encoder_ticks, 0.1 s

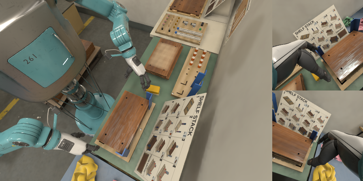R joints 17 30 -24 124 24 -84 44, 432 -164 221, -1 25 -97, 100 -1 -1, 47, tips 16 4 125, 16 89 125, 6 44 74. L joints 26 42 -37 122 31 -76 53, 439 169 223, -2 -24 -97, -100 2 1, 96, tips 15 13 123, 24 -105 125, 6 -106 125. Torso joints 441. Base. Camera 661 -93 808, -30 34 -89, 83 55 -6
2244,2386,1769,3459,2322,1095,2549,47,16,4,125,16,89,125,6,44,74,2347,2524,1632,3441,2403,1185,2655,96,15,13,123,24,-105,125,6,-106,125,441,0,0,2048

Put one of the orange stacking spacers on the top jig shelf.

2245,2385,1768,3460,2320,1093,2549,47,16,4,125,16,89,126,6,44,74,2345,2526,1633,3442,2404,1186,2655,96,15,13,123,24,-105,124,6,-106,126,441,-7,45,1979
